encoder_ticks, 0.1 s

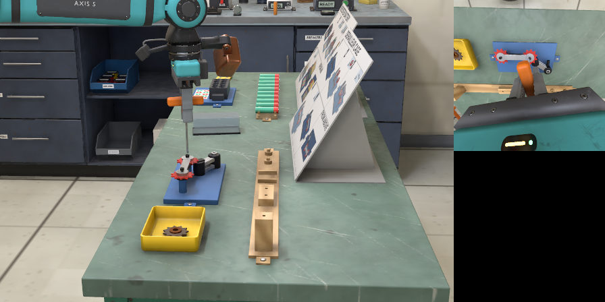R joints -21 -1 97 0 84 8, 610 211 151, 1 -1 -100, -24 97 -1, 16. Camera 786 -1182 556, -6 94 -33, 100 6 -1
1807,2036,3147,2042,3004,2134,16

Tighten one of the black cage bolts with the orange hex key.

1806,2036,3148,2046,3006,1759,0
